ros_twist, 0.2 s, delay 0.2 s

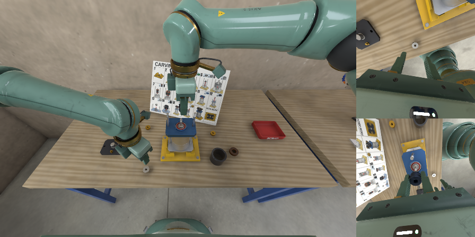R 451 -16 279, -1 0 -100, -100 -4 1, 27. L 346 136 140, -1 0 -100, -58 -81 0, 48. Base. Head 0 48. Camera 163 1 546, 67 0 -74, 0 -100 0

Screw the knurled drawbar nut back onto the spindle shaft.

right_twist: {linear: {x: 0.002, y: -0.001, z: -0.032}, angular: {x: -0.03, y: 0.01, z: -0.01}}
right_gripper: {position: 0.000}
left_twist: {linear: {x: -0.002, y: 0.007, z: -0.137}, angular: {x: 0.02, y: -0.02, z: 0.44}}
left_gripper: {position: 0.048}
cmd_vel: {linear: {x: 0.000, y: 0.000}, angular: {z: 0.00}}
head: {pan: 0.00, tilt: 0.00}
